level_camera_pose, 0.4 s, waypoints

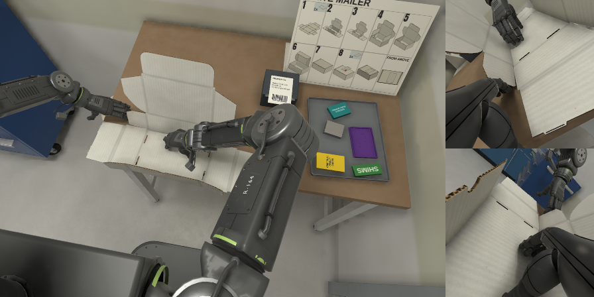R -134 840 372, -2 100 2, -89 -3 46, 79, tips 13 -10 103, 17 85 106, 4 78 104, -11 87 102, -24 85 87. L -381 848 494, 0 100 0, -100 0 3, 81, tips 13 31 89, 13 -104 93, 3 -110 91, -10 -111 88, -26 -106 69. Base. Camera 1652, 1 91 42, 100 -1 0
R466710343498600502411497546079t500500500i500500500m500500500r500500500l500500500 L405712373500600500400500503081t500500500i500500500m500500500r500500500l500500500 B500500500

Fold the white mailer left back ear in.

R467712343498600501411498546079t500504501i500499500m499507501l500501500 L407708357500600500400500499081i508490494m501500500r500499500l499500501 B500500499
